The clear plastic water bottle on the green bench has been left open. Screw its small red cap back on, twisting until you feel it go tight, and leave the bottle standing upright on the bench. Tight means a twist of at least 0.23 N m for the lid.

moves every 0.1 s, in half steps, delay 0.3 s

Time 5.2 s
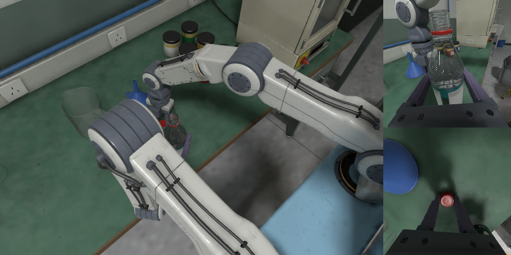C556 R479712394500600500592500461034e533610362 L493681368520522595598500480067e479594309

hold
hold
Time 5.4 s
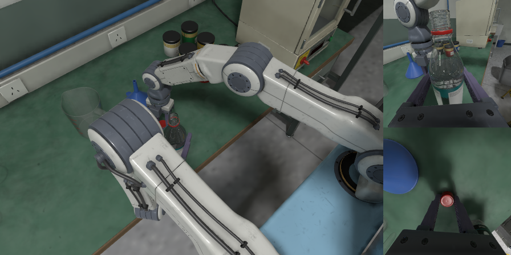C556 R479712394500600500592500461034e533610362 L493681368521522595598500479066e478594309

hold
hold
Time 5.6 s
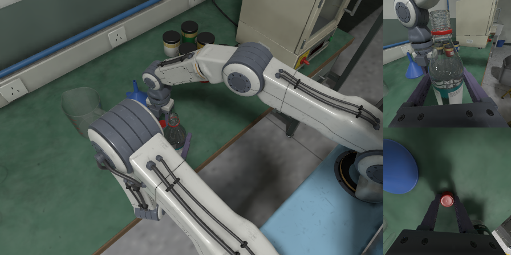C556 R479712394500600500592500461034e533610362 L493681368521522595598500479066e478594309

R500476498500494500500
R502450498500484500500
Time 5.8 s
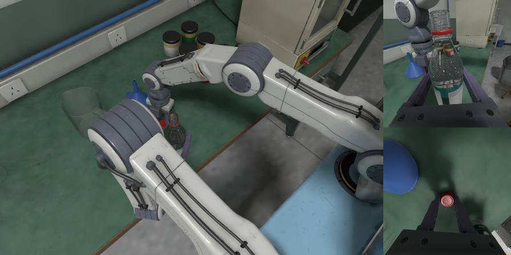C556 R479712394500600500592500461034e533610362 L493681368521522595598500479066e478594309

R501414494500472500500
R505388489500462500500
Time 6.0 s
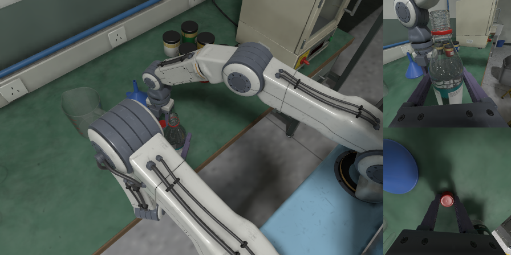C556 R479711394500600500592500462034e533609362 L493681368521522595598500479066e478594309

R506366485500456500500
R508354481500452498500
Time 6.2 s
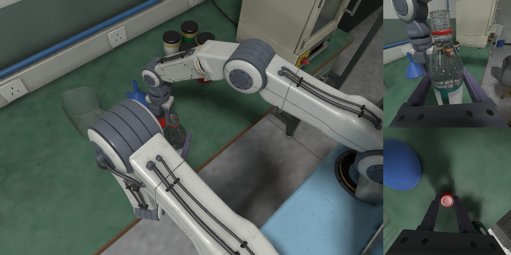C556 R479705394500600500595500468034e534604361 L493681368521522595598500479066e478594309

R509350479500450498500
R511348474498448498500
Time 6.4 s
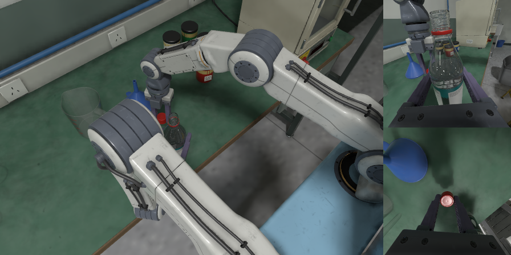C556 R479694393500600500598501481034e536596360 L493681368521522595598500479066e478594309

R516350466498448500500
R518356453498448500500
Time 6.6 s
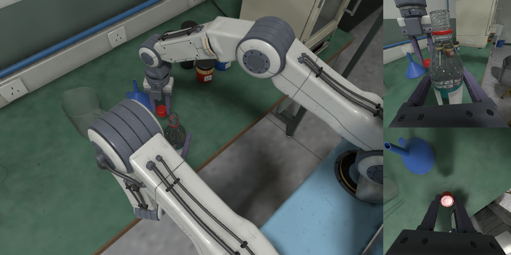C556 R480681391500600501600500495034e539588357 L493681368521522595598500479066e478594309

R527372430500448500500
R536392410500450498500
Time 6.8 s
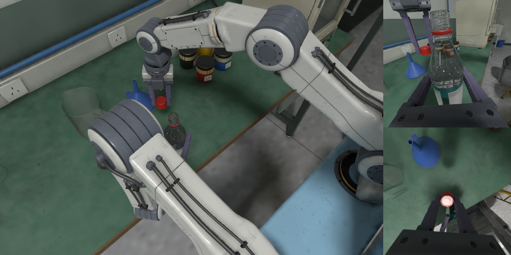C556 R481668388500600500599500511034e542581355 L493681368521522595598500479066e478594309

R541424398500454498500
R543454397500458498500
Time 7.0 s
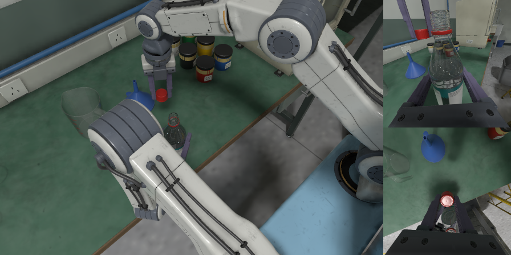C556 R483656383499600500597501526034e546574351 L493681368521522595598500479066e478594309

R537482412500466498500
R527496432498476500500
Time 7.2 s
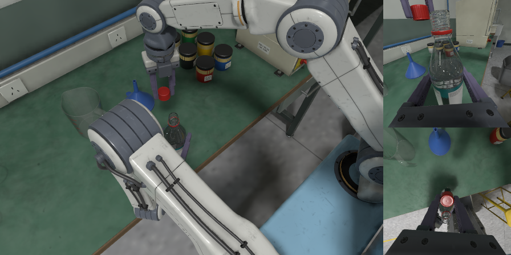C556 R486648375500600500592500540034e551566345 L493681368521522595598500479066e478594309

R517500459498486500500
hold
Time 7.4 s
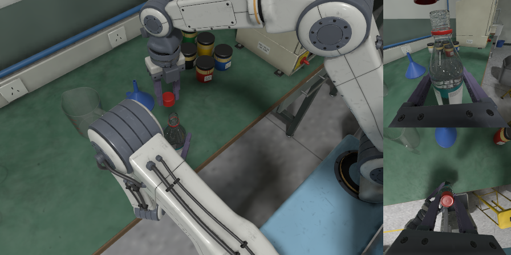C556 R490646366500600501587500550034e555561340 L493681368521522595598500479066e478594309

hold
hold
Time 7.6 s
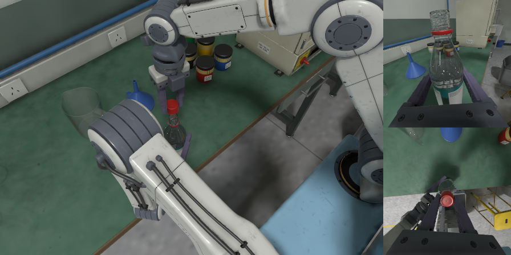C556 R491646362500600500584500555034e557559338 L493681368521522595598500479066e478594309

hold
R498504502
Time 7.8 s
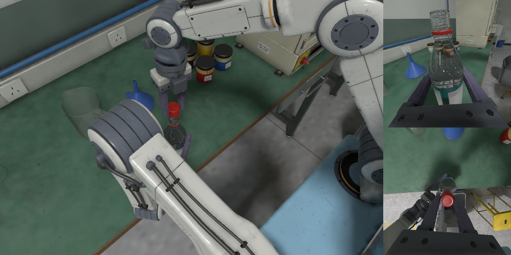C556 R492646361500600500583500555034e558559338 L493681368521522595598500479066e478594309

R498508502
R499512504
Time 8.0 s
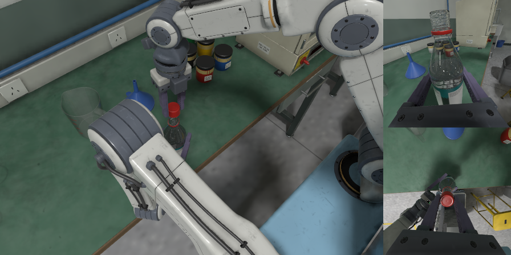C556 R492646361500600500583500555034e557559338 L493681368521522595598500479066e478594309

R500512502
R500512502
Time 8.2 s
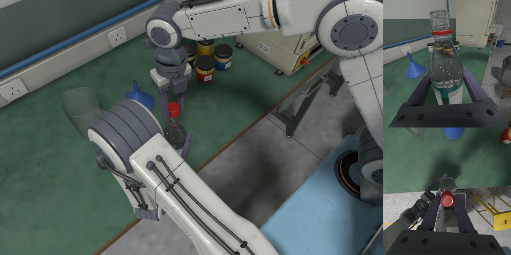C556 R492647361500600500583500555034e557559338 L493681368521522595598500479066e478594309

R500512500
R500514500
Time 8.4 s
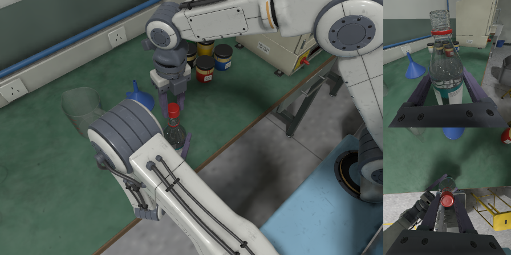C556 R492648362500600500583500555034e557560338 L493681368521522595598500479066e478594309

R500514500
R500512500
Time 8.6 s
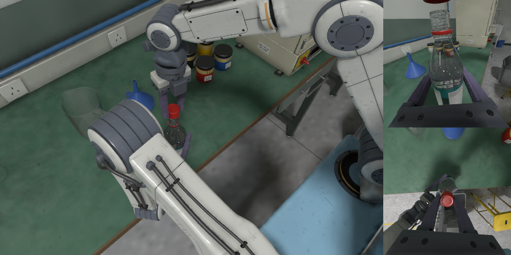C556 R492649362500600500583500555034e557560338 L493681368521522595598500479066e478594309

R500512500
R500512500
